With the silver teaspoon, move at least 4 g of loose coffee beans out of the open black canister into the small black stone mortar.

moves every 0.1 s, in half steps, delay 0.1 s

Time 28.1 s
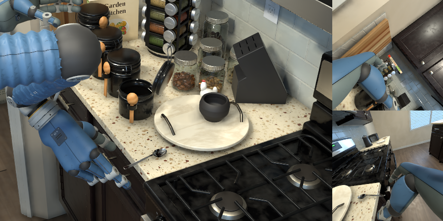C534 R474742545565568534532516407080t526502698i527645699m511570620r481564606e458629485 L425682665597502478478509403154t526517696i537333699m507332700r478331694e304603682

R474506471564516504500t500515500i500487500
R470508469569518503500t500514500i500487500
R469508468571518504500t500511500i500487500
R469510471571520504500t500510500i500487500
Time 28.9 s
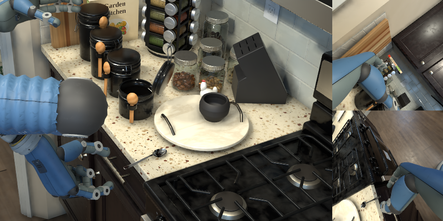C534 R467744539574532559514579440037t526529698i527615700m511570620r481564606e463643454 L425682665597502478478509403154t526517696i537333699m507332700r478331694e304603682

R504520501571516504500t500510500i501489500
R511522505569516503500t500512500i501489500
R513522506569516503500t500512500i501491500
R511520508564514504500t500511500i500496500
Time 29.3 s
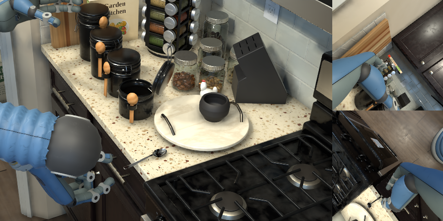C534 R469746540580510559507596474017t526543698i529602700m511570620r481564606e460655442 L425682665597502478478509403154t526517696i537333699m507332700r478331694e304603682

R510518507555512502500t500499500
R507514505540508502500t501505499i501493499m500500497r500500498
R503510502529504501500t500502500i500498500m500501500r500500501
Rr500500501
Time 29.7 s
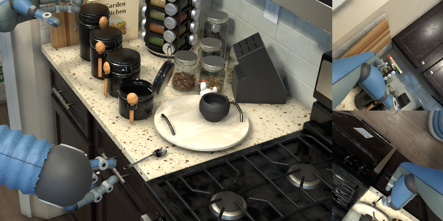C534 R471748541584496554505600500009t527549697i529596699m511570618r481564605e457664436 L425682665598502478478509403154t526517696i537333699m507332700r478331694e304603682

R501500498t499499501m500500502r500500501
Rt500507498i501492498m500500498r500500497
Rt500501500i500501500m500499500r501500500
Rt501507499i501495499m500500498r500500498
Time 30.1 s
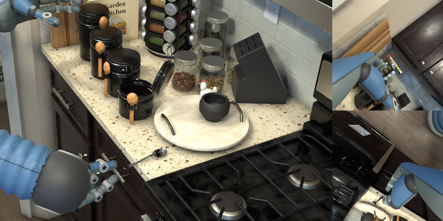C534 R471748542584494554505600503004t527552697i530594699m511570618r482564605e457665434 L425682665598502478478509403154t526517696i537333699m507332700r478331694e304603682

Rt500497501i499505501m500500501r500500502
Rt500502500i500498500m500500499r500500499
Rt499497501i499504501m500500501r500500502
R501498498m500500501r500500501
hold
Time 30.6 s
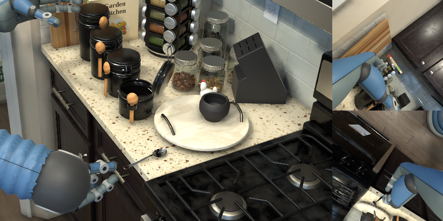C534 R471748542584494554505600503007t526551698i529597700m511570619r482564606e457664434 L425682665598502478478509403154t526517696i537333699m507332700r478331694e304603682

hold
Ri500501500
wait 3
R508498503
R516498509
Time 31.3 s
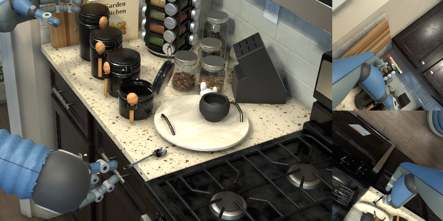C534 R471749542584494554505600503008t526551698i529598700m511570620r482564607e457664434 L425682665598502478478509403154t526517696i537333699m507332700r478331694e304603682

R531496519500498500500
R539496525
R541496525
R538496522
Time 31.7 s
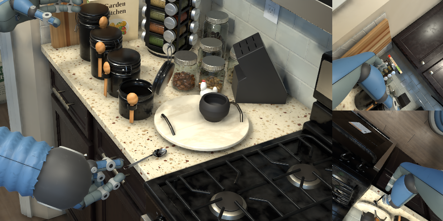C534 R477748546584494554506600503008t526551698i529599700m511570620r482564607e458663436 L425682666598502478478509403154t526517696i537333699m507332700r478331694e304603682

R528496515
R519496511
hold
hold
